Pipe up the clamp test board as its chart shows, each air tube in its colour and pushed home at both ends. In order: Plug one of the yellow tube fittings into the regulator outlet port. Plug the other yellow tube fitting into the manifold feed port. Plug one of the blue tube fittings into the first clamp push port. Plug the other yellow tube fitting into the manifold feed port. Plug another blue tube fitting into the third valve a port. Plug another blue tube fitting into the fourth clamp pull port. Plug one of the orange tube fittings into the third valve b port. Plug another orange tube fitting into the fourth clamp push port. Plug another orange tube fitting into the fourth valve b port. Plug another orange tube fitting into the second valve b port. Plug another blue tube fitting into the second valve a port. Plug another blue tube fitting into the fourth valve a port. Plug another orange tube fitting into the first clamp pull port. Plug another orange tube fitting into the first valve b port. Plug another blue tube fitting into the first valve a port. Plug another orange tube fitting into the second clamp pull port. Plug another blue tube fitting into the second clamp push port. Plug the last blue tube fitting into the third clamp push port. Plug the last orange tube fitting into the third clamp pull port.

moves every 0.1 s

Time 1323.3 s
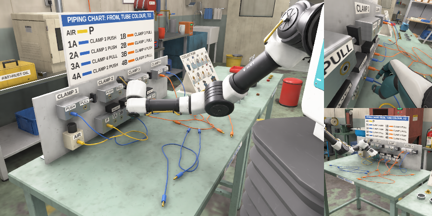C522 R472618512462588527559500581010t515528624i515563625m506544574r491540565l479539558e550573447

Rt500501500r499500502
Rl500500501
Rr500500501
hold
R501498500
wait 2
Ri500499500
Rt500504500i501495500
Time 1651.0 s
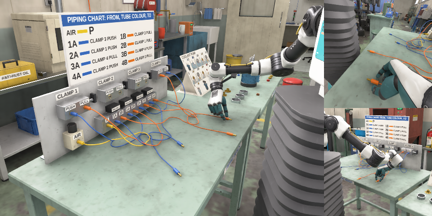C522 R581628534540588474446500416013t515527624i515567625m506543574r490540566l479540559e642564539

hold
R500500499
hold
hold
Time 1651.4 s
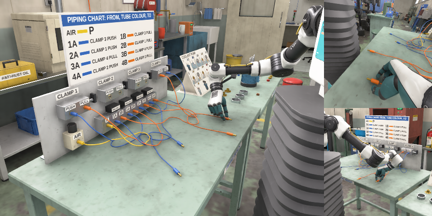C522 R581629534540588474446500416013t516527624i515567625m506543574r490540566l479540559e642564539

hold
Rt499504500i500496500
hold
Ri500495500
Rt499504500i500495500
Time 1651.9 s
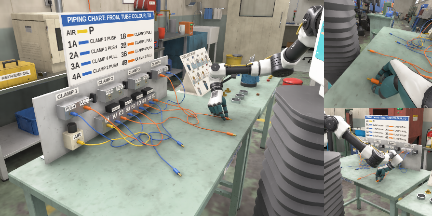C522 R581629534540588474446500416008t516530624i515563625m506543574r490540566l479540559e642564539

Rt499504500i500495500
Rt499504500i501495500
Rt499505500i501495500
Rt499505500i501495500
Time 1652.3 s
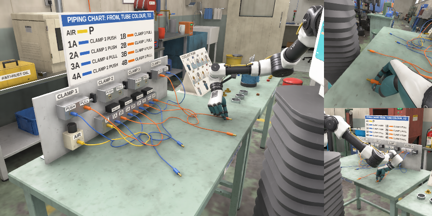C522 R581629534540588474446500416003t516532625i516558626m506543574r490540566l479540559e642564539

Rt498505500i500496500
Rt499504499i500496499
Rt499508497i501492497m500500498r500500498l500500498
Rt500512495i502488495m500500497r500500497
Rm500500497l501500497
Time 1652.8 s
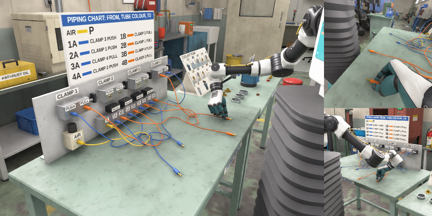C522 R581629534540588474446500416001t516534625i516555626m506543573r490540564l479540558e642564539

Rt500513496i502488496m500500497r500500497
Rm500500497r500500497l501501498
Rm500500497l500500498
Rm500500497r500500497l500500498
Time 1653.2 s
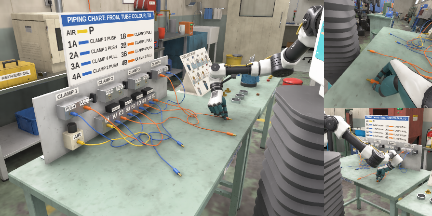C522 R581629534540588474446500416000t517534624i516555626m506544568r490540560l479540555e642564539

hold
R501499500m500500497r500501497l500501498
R501498500
R501497500m500500497l500501498
R500495500t500510497i502490496m500500497r499501498l500501498
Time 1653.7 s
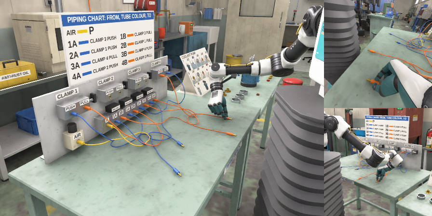C522 R581629535540588474446500416000t516535624i516555626m507544565r491541558l479541553e642564539

R500494499t500507498i501493497m500501498r499501499
R500494499t500506499i501494498m500501500r499501500l500500501
R500493498m500500502r500501502
R500492498r500500502
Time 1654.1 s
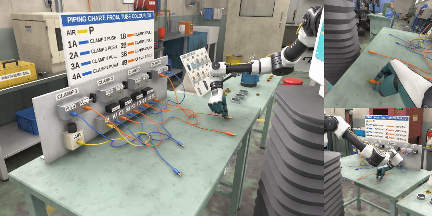C522 R581627535540588474446500416001t516534625i516556626m507545564r490542557l478541552e642562540

R499493496501501500500m500500502l501499501
R499496493500502500500
R499497488500503500500
R499497485500504500500
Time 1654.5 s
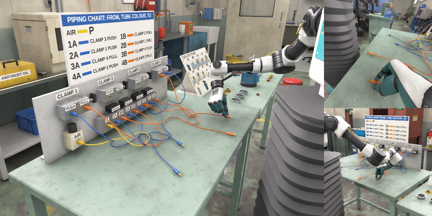C522 R580625533540588473444500417001t516534625i516556626m507544566r490542559l479540553e644561541

R498497483500504500500
R498497483500504500500
R498497483500505500500
R498496484500505500500
